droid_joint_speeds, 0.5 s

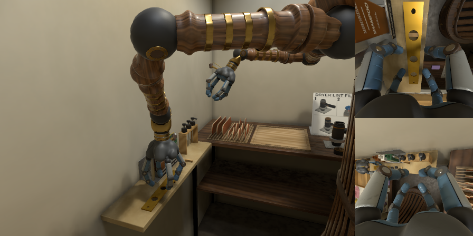R joints 94 79 -92 128 -93 57 -11, 589 -373 300, 46 42 -79, -58 -53 -62, 42, tips 0 -31 178, 31 0 179, 0 31 179, -31 0 179. L joints 35 94 -128 103 -96 50 -65, 631 176 48, 2 -3 -100, -70 -71 1, 81, tips 0 50 179, 51 0 179, 0 -50 179, -51 0 179. Torso joints 454. Base. Camera 201 961 552, 40 -88 -27, -91 -41 -4

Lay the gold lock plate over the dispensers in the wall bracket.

[0.00, 0.00, 0.00, 0.00, 0.00, 0.00, 0.00, 0.78, 0.000, 0.000, 0.000, 0.000, 0.000, 0.000, 0.000, 0.000, 0.000, 0.000, 0.000, 0.000, -0.02, -0.08, -0.05, -0.07, -0.06, -0.04, 0.01, 0.59, 0.000, 0.000, 0.000, 0.000, 0.000, 0.000, 0.000, 0.000, 0.000, 0.000, 0.000, 0.000, 0.000, 0.000, 0.000, 0.000]
